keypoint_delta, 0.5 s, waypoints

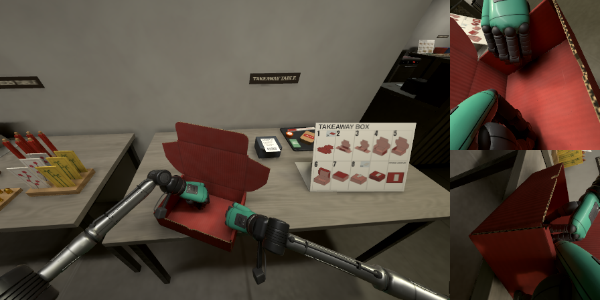R 53 560 291, 18 83 54, -95 0 32, 5, tips 15 37 123, 21 57 124, 4 57 123, -12 58 121, -28 58 109. L -96 570 349, 0 99 15, -100 1 -5, 0, tips 13 -41 124, 20 -48 124, 5 -49 124, -13 -51 122, -27 -53 109. Base. Head -5 35. Camera 1368, 0 63 78, 100 0 0

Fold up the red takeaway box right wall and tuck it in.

R498518498498497506508497503t501513496i499496499m500500501r500500500l500500500 L498511500498500498498501498t503486495i500505498m499502499r500500500l500500500 B500500500
